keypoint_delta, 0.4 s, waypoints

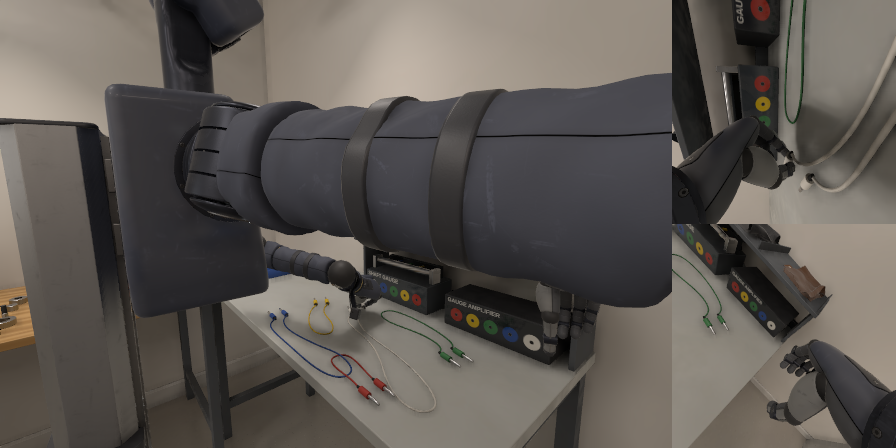R 336 260 465, 0 100 0, 63 0 78, 53, tips 15 12 124, 21 81 126, 4 81 125, -12 82 122, -27 84 109. L 76 403 945, -19 71 68, -97 0 -26, 1, tips 15 -35 124, 16 -58 126, 6 -44 67, -9 -40 59, -21 -40 54. Base. Camera 432, 0 15 99, 100 2 0

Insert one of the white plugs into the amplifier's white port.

R500500500497500496503500503t500500500i500500500m500500500r500500500l500500500 L497487492511500504503500501t502487496i502512496m500500496r499498497l500499498
